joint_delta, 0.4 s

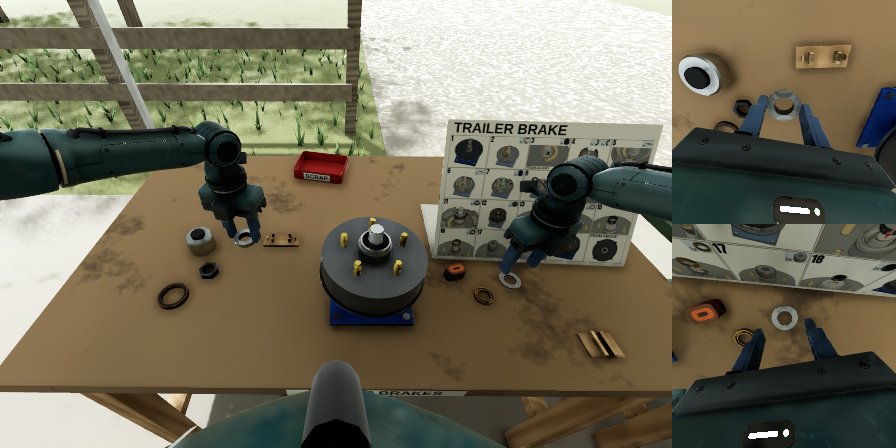R joints 87 58 -107 85 90 -71 12, 490 -372 856, 0 0 -100, 26 -97 0, 56. L joints 91 31 -109 75 96 -72 28, 550 195 882, 0 0 -100, -26 -97 0, 45. Torso joints 403. Base. Head 0 44. Camera 111 0 1335, 72 0 -70, 0 -100 0

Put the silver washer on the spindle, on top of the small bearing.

R495499500498498506500500 L560442525566528446615494 T502 B500500500
